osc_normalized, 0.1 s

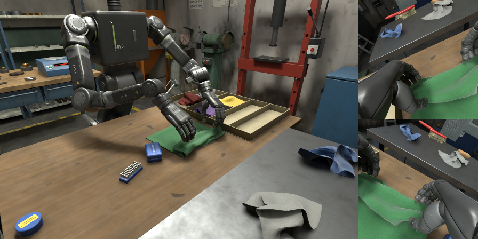R 547 -74 869, 3 26 -97, 100 1 4, 43, tips 15 18 124, 21 76 125, 4 76 125, -13 77 122, -28 79 109. L 553 73 868, 3 -26 -96, -100 0 -4, 44, tips 14 -18 124, 21 -77 125, 4 -76 125, -13 -76 122, -27 -78 109. Base. Camera 1051 -616 1272, -64 64 -42, 71 70 -2

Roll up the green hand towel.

[-0.015, 0.016, -0.019, -0.005, -0.041, 0.042, 0.10, 0.000, 0.000, 0.000, 0.000, 0.000, 0.000, 0.000, 0.000, 0.000, 0.000, 0.000, 0.000, 0.000, 0.000, 0.000, -0.008, -0.009, -0.020, 0.011, -0.053, -0.041, 0.12, 0.000, 0.000, 0.000, 0.000, 0.008, 0.000, 0.000, 0.000, 0.000, 0.000, 0.000, 0.000, 0.000, 0.000, 0.000, 0.000, 0.000, 0.000]
